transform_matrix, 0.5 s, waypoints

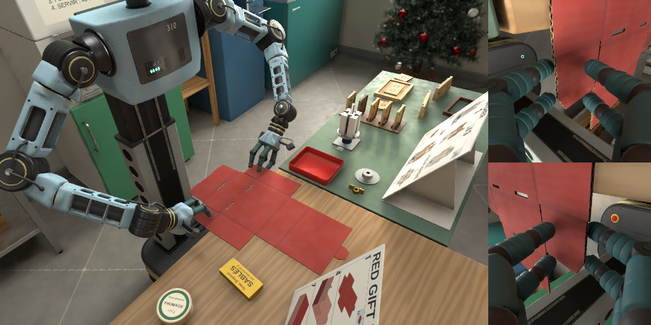R 326 -150 824, 0 74 -67, -1 -67 -74, 26, tips 19 -20 131, 19 22 131, -19 22 131, -19 -22 131. L 328 136 825, -1 -74 -67, -1 -67 74, 26, tips 19 21 131, 19 -22 131, -19 -22 131, -19 22 131. Base. Camera 867 -534 1578, -51 57 -65, 77 63 -6
right matrix: 1.000 -0.006 -0.001 0.326 -0.003 -0.668 0.744 -0.150 -0.005 -0.744 -0.668 0.824; gripper: 0.026; thumb: 0.019 -0.020 0.131; index: 0.019 0.022 0.131; middle: -0.019 0.022 0.131; ring: -0.019 -0.022 0.131
left matrix: 1.000 -0.005 -0.007 0.328 -0.009 -0.669 -0.744 0.136 -0.001 0.744 -0.669 0.825; gripper: 0.026; thumb: 0.019 0.021 0.131; index: 0.019 -0.022 0.131; middle: -0.019 -0.022 0.131; ring: -0.019 0.022 0.131
base: 0.000 0.000 0.000

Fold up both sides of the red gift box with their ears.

right matrix: 1.000 -0.005 0.001 0.326 -0.004 -0.669 0.744 -0.147 -0.003 -0.744 -0.669 0.824; gripper: 0.006; thumb: 0.019 -0.009 0.131; index: 0.019 0.013 0.131; middle: -0.019 0.012 0.131; ring: -0.019 -0.012 0.131
left matrix: 1.000 -0.006 -0.006 0.328 -0.008 -0.668 -0.744 0.133 0.001 0.744 -0.668 0.825; gripper: 0.000; thumb: 0.019 0.009 0.131; index: 0.019 -0.011 0.131; middle: -0.019 -0.013 0.131; ring: -0.019 0.013 0.131
